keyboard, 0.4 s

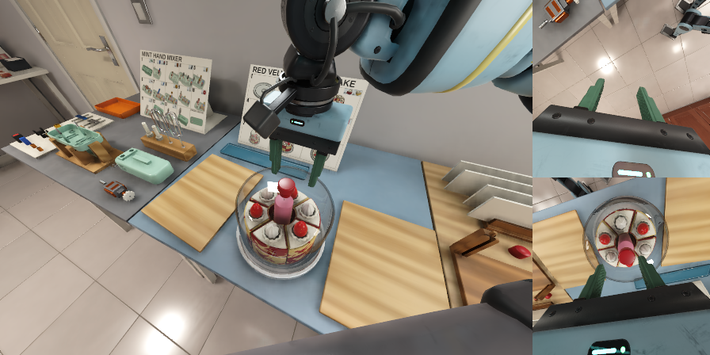R 49 217 221, 0 100 0, -89 0 45, 58. L -496 228 135, 0 100 0, 36 0 -93, 58. Base. Camera 455, 0 72 69, 100 0 0

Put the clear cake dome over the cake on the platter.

R> d85 r18 s12
